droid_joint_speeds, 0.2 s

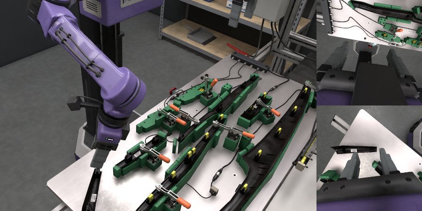R joints 107 55 53 56 63 108 96, 532 -571 99, -22 -22 -95, -73 69 1, 48. L joints 141 -3 34 69 9 -92 61, 552 41 279, 0 0 -100, 0 -100 0, 94. Torso joints 768. Camera 940 -881 682, -46 61 -64, 76 65 7

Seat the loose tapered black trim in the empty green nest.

[-0.19, 0.06, 0.06, 0.09, 0.05, -0.22, 0.18, 0.54, 0.00, 0.00, 0.00, 0.00, 0.00, 0.00, 0.00, 0.00, 0.000]
